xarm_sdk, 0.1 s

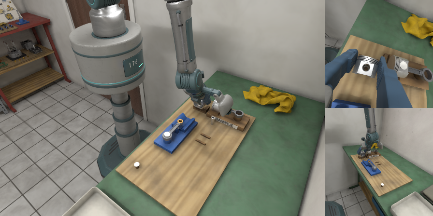R 538 36 75, 8 62 -78, 100 -6 5, 51. Camera 802 -681 675, -44 62 -65, 83 55 -4
arm.set_servo_cartesian([538.2, 35.9, 74.6, 176.2, -38.3, 88.9])
arm.set_gripper_position(481)

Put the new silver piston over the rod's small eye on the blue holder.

arm.set_servo_cartesian([533.7, -13.6, 92.4, 176.4, -38.5, 88.9])
arm.set_gripper_position(391)
